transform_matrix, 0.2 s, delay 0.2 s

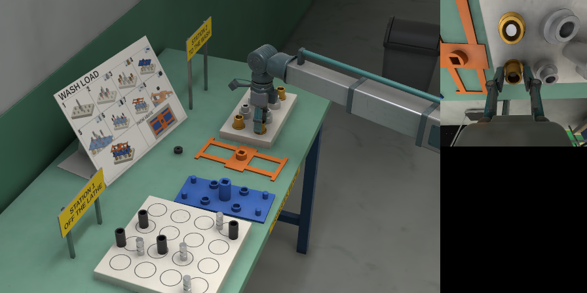R 807 -339 28, 0 0 -100, -8 -100 0, 37. Base. Camera 464 1264 1138, 23 -77 -59, -96 -28 0
matrix: 0.997 -0.080 0.000 0.807 -0.080 -0.997 -0.001 -0.339 0.000 0.001 -1.000 0.028; gripper: 0.037
base: 0.000 0.000 0.000

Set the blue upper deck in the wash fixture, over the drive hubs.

matrix: 0.997 -0.080 0.001 0.807 -0.080 -0.997 0.000 -0.339 0.001 0.000 -1.000 0.037; gripper: 0.045
